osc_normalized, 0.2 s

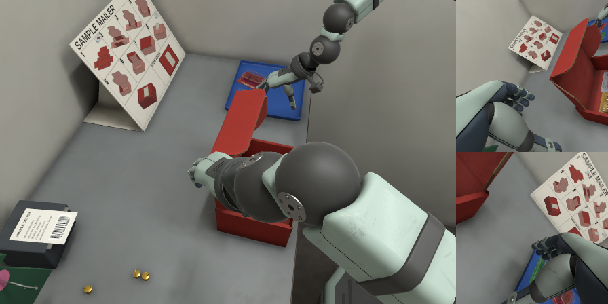R 531 -253 863, 0 0 -100, 100 -4 0, 81, tips 13 -10 103, 18 89 104, 3 89 106, -11 90 103. L 572 209 1052, -4 -19 -98, -79 60 -9, 70, tips 12 2 105, 18 -80 105, 3 -81 105, -11 -81 102. Base. Camera 508 538 1504, 13 -67 -73, -98 -21 2

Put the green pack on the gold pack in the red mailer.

[0.117, -0.140, -0.025, 0.000, 0.005, 0.015, -1.00, 0.000, 0.000, 0.000, 0.000, 0.000, 0.000, 0.000, 0.000, 0.000, 0.000, 0.000, 0.000, 0.000, 0.000, 0.000, 0.000, 0.000, 0.000, -0.74, 0.000, 0.000, 0.000, 0.000, 0.000, 0.000, 0.000, 0.000, 0.000, 0.000, 0.000, 0.000, 0.000, 0.000, 0.000]
